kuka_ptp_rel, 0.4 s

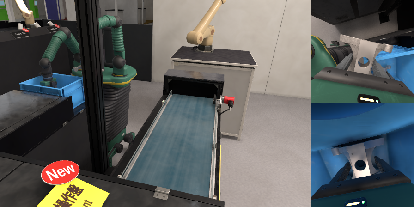R joints -16 37 -5 91 3 52 95, 530 -95 16, 0 -1 -100, -100 -9 1, 88. L joints -12 -3 -4 105 0 77 78, 391 152 237, 1 0 -100, 94 -34 1, 67. Torso joints 570. Base. Camera 1647 1186 680, -84 -35 -41, -39 92 3

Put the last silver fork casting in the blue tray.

R: PTP_REL {A1 -0.24, A2 -3.10, A3 -0.29, A4 -0.72, A5 -0.16, A6 3.29, A7 0.13}
L: PTP_REL {A1 -0.01, A2 -0.09, A3 0.01, A4 0.06, A5 -0.01, A6 0.01, A7 0.02}
L: GRIP(57.0)
